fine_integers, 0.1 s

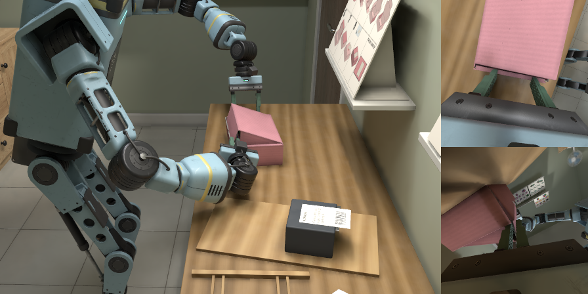R 448 -111 85, -2 100 1, -96 -2 27, 9. L 507 124 81, 1 -39 -92, -100 -2 -1, 70. Base. Camera 344 -1471 770, 4 89 -46, 100 -5 -1
44771,-11115,8481,-10747,13980,14248,851,50695,12351,8076,20235,-19856,4167,6990,0,0,0

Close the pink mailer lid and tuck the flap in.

44907,-13599,8183,-10702,14114,14279,925,50585,12492,7178,20278,-19937,3967,6993,-2,-9,-4
